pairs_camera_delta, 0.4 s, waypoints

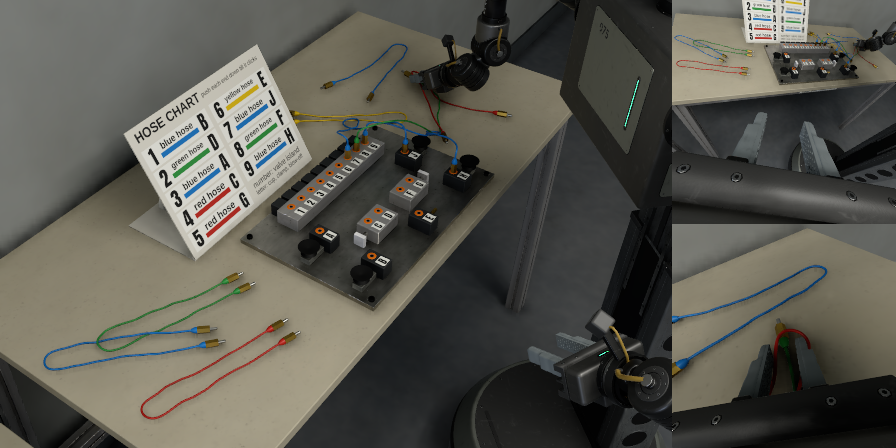R 224 -397 2260, -53 -10 84, 80 -39 45, 28. L 298 173 1165, -44 -13 89, 86 -33 38, 40. Base. Camera 1232, 1 -74 -67

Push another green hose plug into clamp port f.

R: position x=+24 y=-8 z=-48 rotation rx=-0.1 ry=+0.1 rz=+0.0 | L: position x=+0 y=+0 z=+0 | base forward=+0 left=+0 turn_left=+0.0
